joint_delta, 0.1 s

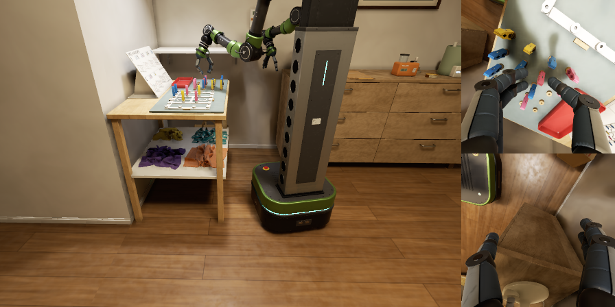R joints -23 55 21 -1 -116 4, 618 0 867, 2 -6 -100, 94 35 0, 126, tips 0 -75 146, 12 74 147, -12 74 147. L joints 36 9 102 -31 -96 -120, 417 515 889, 2 -11 -99, -24 96 -11, 31, tips 0 24 145, 12 -24 146, -12 -23 146. Torso joints 657. Base. Camera -1268 636 1188, 87 -15 -48, -17 -99 0

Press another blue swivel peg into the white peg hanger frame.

L403517478479465574501t500500500i500500500m500500500 B500500500
